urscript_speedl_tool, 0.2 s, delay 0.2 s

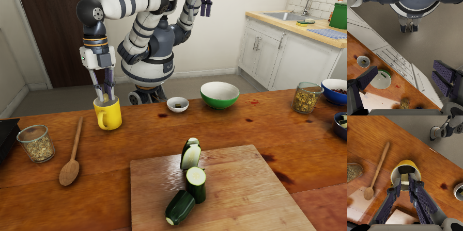R -215 320 571, -1 100 -7, 74 5 67, 17. L 105 164 949, 0 100 0, 55 0 84, 120. Camera 440, 0 57 82, 100 -1 0

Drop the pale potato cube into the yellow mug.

speedl(in_tool([0.000, 0.000, 0.000, 0.00, 0.00, 0.00]), a=5) # right
rq_move(196) # right
speedl(in_tool([0.000, 0.000, 0.000, 0.00, 0.00, 0.00]), a=5) # left
rq_move(0) # left
